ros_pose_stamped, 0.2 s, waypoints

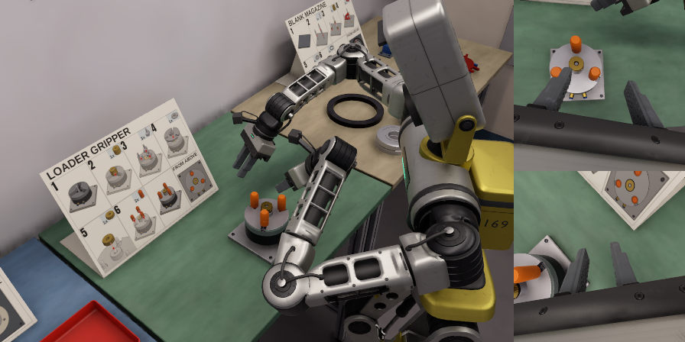R 500 -196 125, 49 26 -83, 46 -89 0, 30. L 347 -71 207, 45 -44 -78, -70 -71 0, 70. Base. Camera 306 822 990, 11 -76 -64, -99 -13 -1
right_pose: {position: {x: 0.5005, y: -0.1956, z: 0.1254}, orientation: {x: -0.929, y: -0.229, z: -0.281, w: 0.070}}
right_gripper: {position: 0.0295}
left_pose: {position: {x: 0.3472, y: -0.0707, z: 0.2069}, orientation: {x: 0.872, y: -0.356, z: 0.309, w: 0.128}}
left_gripper: {position: 0.0700}
base: {forward: 0.0000, left: 0.0000, turn_left: 0.000}

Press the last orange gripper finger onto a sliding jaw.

finished: true
